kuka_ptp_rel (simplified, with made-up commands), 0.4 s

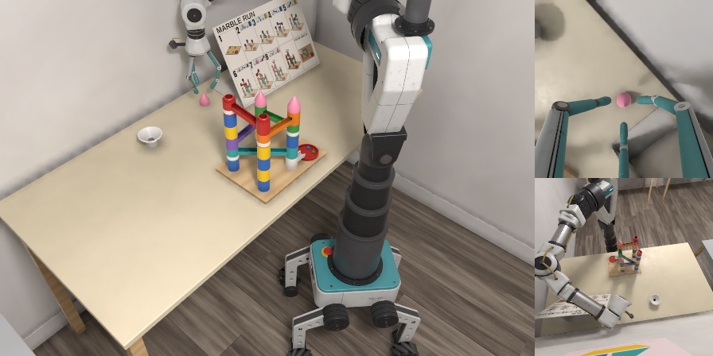R joints 99 69 -123 77 -82 66 -53, 519 -493 839, 0 -1 -100, -51 -86 0, 56, tips 0 -34 199, 30 17 199, -30 17 199. Torso joints 379. Base. Camera 381 1000 1873, -5 -70 -71, -100 7 0

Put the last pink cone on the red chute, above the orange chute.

PTP_REL {A1 -5.74, A2 -2.25, A3 0.24, A4 -3.32, A5 1.34, A6 -4.85, A7 -1.17}
GRIP(56.0)
